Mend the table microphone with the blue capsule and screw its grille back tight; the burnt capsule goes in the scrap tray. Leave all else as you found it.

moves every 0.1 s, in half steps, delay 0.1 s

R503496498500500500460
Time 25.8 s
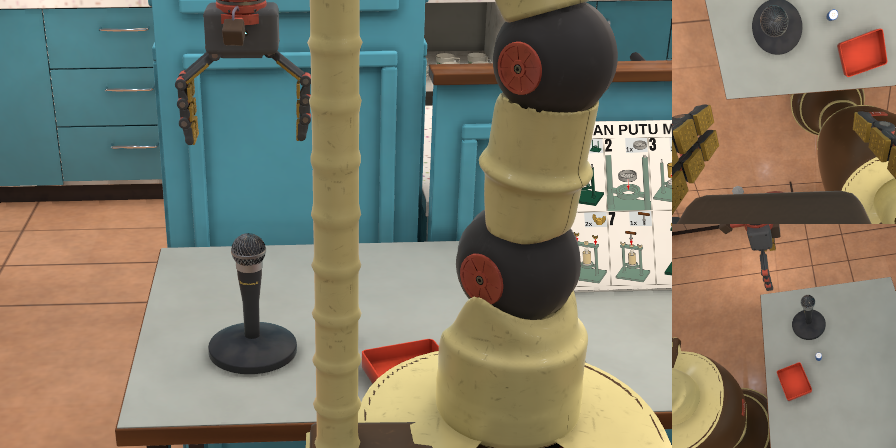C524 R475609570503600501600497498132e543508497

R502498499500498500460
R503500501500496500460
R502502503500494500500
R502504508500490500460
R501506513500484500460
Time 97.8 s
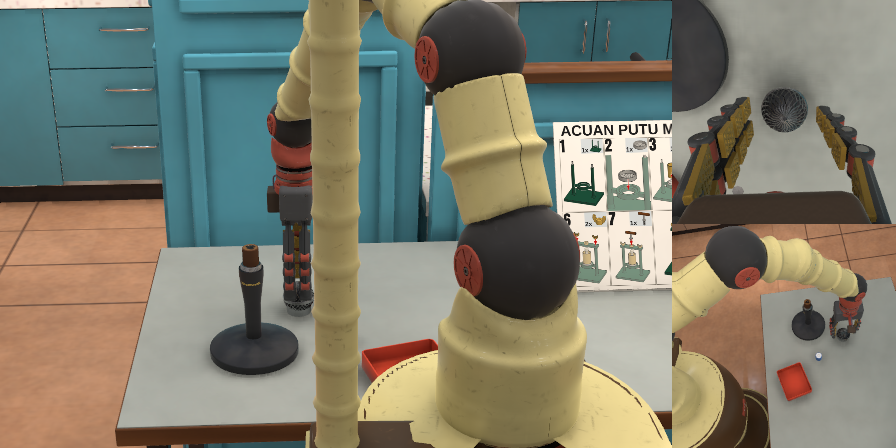C524 R488690629499600504502496600068e520548559

R501430497500500500476
R501428497
R503428496
R503428496
R503430498
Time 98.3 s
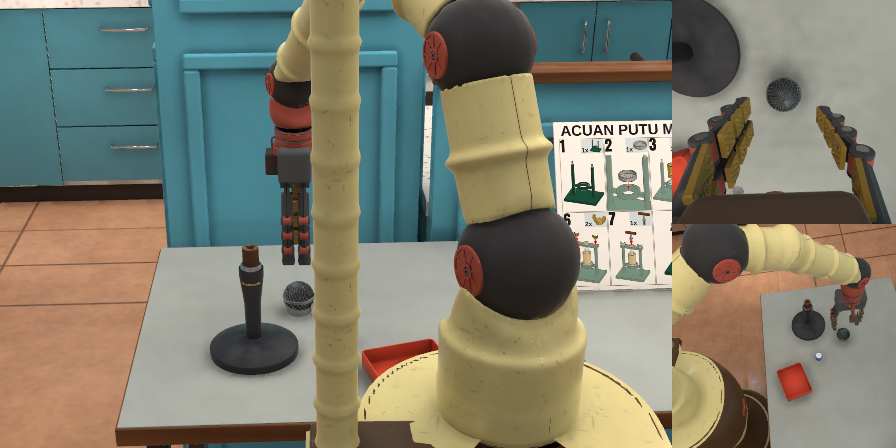C524 R488672628499600504502496600068e523539552

R503430496
R502430492
R494434481
R487442468
R479454454
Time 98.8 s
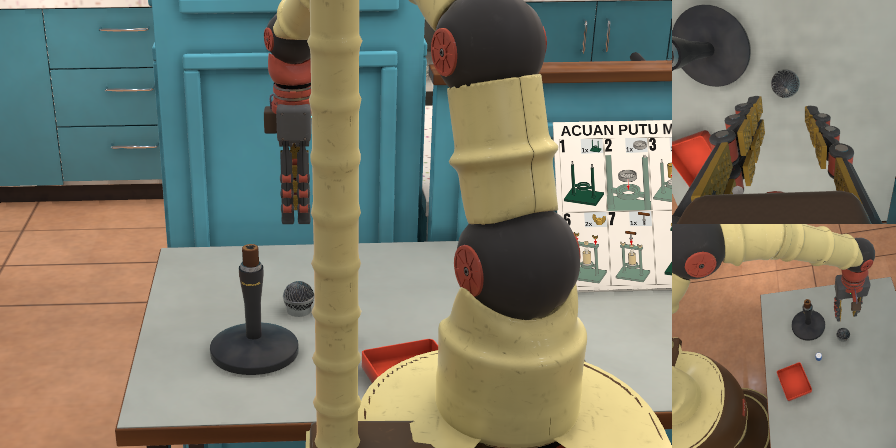C524 R487656626499600504502496600044e526531544

R474466446
R474476441
R473482439
R473484439
R471486436
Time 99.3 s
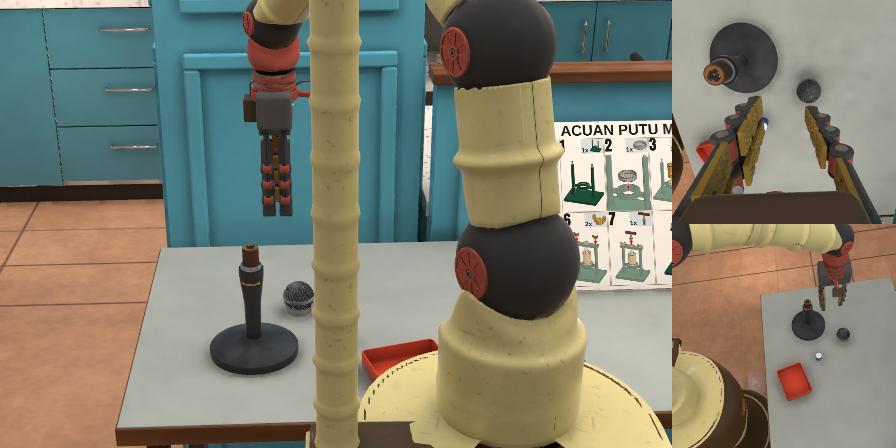C524 R480649612499600504502496600044e525525534

R472486438
R476492440
R478510448
R483532457
R490546474
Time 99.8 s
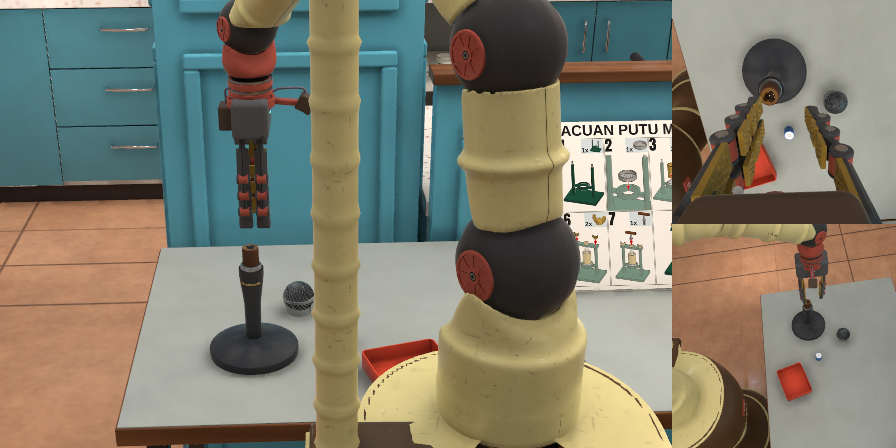C524 R473649597499600504502496600044e523523527

R497548490
R503542496
R504534495
R503526496
R501520497
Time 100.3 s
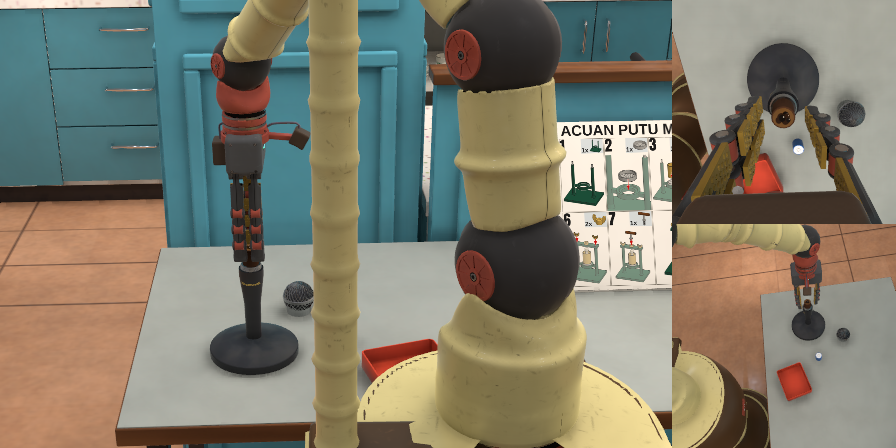C524 R472660595499600504502497600044e521526530

R500512500
R502506499
hold
hold
hold
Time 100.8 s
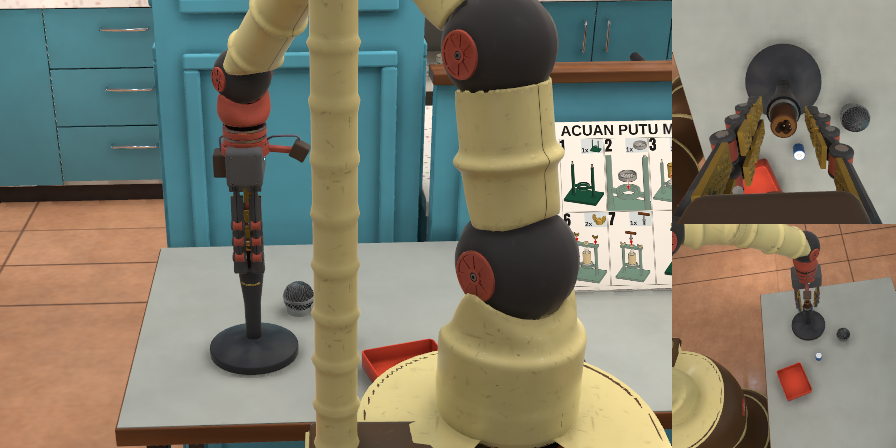C524 R472664595499600504502496600044e519528532

R501496497500500500469
hold
hold
R503496498
hold
hold
